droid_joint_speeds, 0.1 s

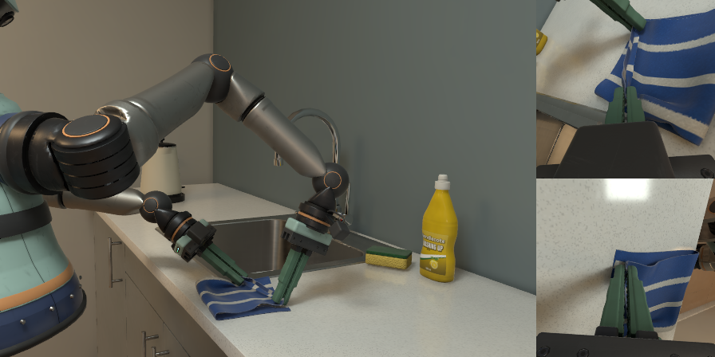R joints 117 8 129 97 46 70 65, 300 -430 928, -26 32 -91, -58 71 41, 3. L joints 70 -14 -94 65 89 -29 -53, 366 -326 931, -3 -83 -56, -84 32 -44, 3. Torso joints 368. Camera -531 -649 1260, 95 28 -13, 29 -96 2

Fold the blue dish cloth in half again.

[0.26, -0.09, -0.02, 0.20, -0.15, -0.01, 0.04, 1.00, 0.14, 0.11, 0.03, 0.25, -0.07, -0.05, 0.25, 0.94, 0.000]
